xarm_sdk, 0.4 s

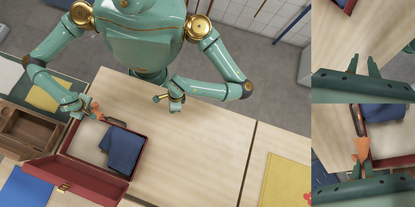R 433 -215 124, -11 4 -99, 96 -24 -12, 10. L 377 188 156, 17 0 -99, -97 -17 -17, 28. Base. Camera 637 142 1060, -29 -4 -96, -14 99 0
right.set_servo_cartesian([433.4, -215.3, 124.3, -173.3, -0.5, 76.0])
right.set_gripper_position(76)
left.set_servo_cartesian([376.9, 188.1, 155.8, -170.5, -1.6, -80.5])
left.set_gripper_position(214)
base.move(0.0, 0.0, 0.0)

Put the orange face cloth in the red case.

right.set_servo_cartesian([465.2, -220.8, 106.3, -169.9, -0.7, 76.0])
right.set_gripper_position(61)
left.set_servo_cartesian([376.9, 188.3, 155.7, -170.5, -1.6, -80.5])
base.move(0.1, 0.1, 0.0)
